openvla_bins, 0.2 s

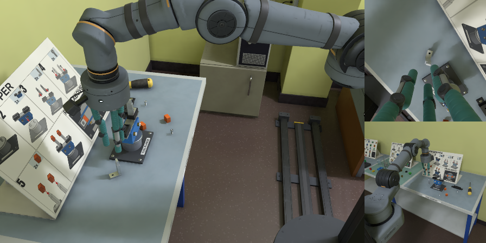R -169 50 845, -2 75 67, -100 -5 3, 29. Base. Camera 733, -1 -75 -67

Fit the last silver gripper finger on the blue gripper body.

128 148 145 127 129 128 59 128 128 128
